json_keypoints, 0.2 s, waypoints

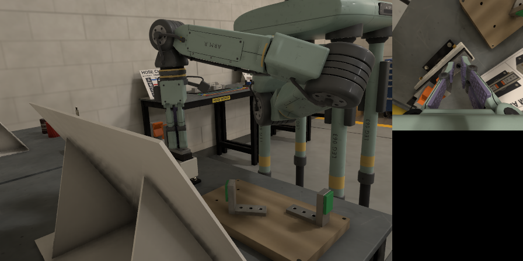R 565 -36 129, 0 0 -100, 65 76 0, 14. Base. Camera 934 523 315, -59 -77 -24, -78 62 -7
{"arm": {"points": [565.2, -35.8, 249.2, 554.5, -48.8, 129.2, 576.5, -22.9, 129.2]}, "base": [0.0, 0.0, 0.000]}

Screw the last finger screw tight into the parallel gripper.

{"arm": {"points": [565.1, -35.7, 249.5, 559.2, -51.6, 129.5, 571.4, -19.8, 129.5]}, "base": [-0.1, 0.1, 0.000]}
